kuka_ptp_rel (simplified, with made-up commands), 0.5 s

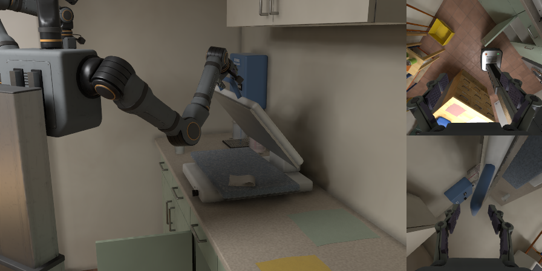R joints 43 17 97 30 -76 -61, 717 -248 494, 87 23 -44, -50 49 -72, 62. L joints 4 144 112 143 -76 13, 403 337 519, 0 0 -100, 0 -100 0, 106. Torso joints 936. Camera -775 -1001 685, 84 49 -25, 50 -86 -1

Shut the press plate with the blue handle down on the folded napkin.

R: PTP_REL {A1 2.11, A2 -2.96, A3 -6.67, A4 -2.10, A5 3.78, A6 -2.88}
